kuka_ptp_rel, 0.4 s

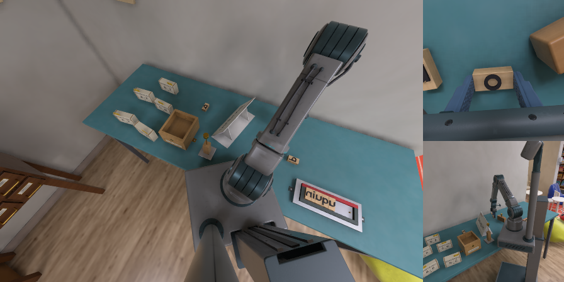R joints 46 46 -3 106 5 27 -89, 385 -373 26, 0 0 -100, -59 81 0, 55. Torso joints 616. Base. Head -12 63. Camera -15 137 747, 44 -9 -89, -21 -98 0

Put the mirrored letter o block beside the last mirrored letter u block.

PTP_REL {A1 0.00, A2 -1.75, A3 -0.09, A4 0.45, A5 -0.20, A6 1.27, A7 0.09}
GRIP(44.8)
